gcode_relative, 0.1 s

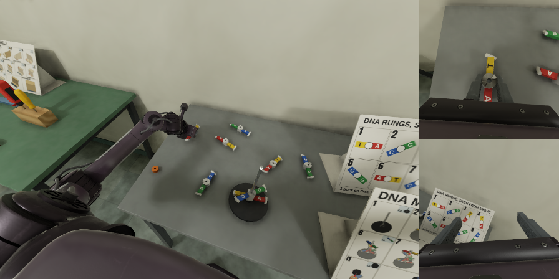R 509 -668 456, 91 36 -20, 41 -80 43, 110. L 622 374 36, 65 1 -76, 2 -100 0, 27. Base. Head 26 47. Camera 126 34 619, 61 30 -73, 44 -90 0

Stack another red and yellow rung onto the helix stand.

T2 G91 G1 X-0.7 Y-0.5 Z18.3 A0.0 B0.0 C0.0 S0.0
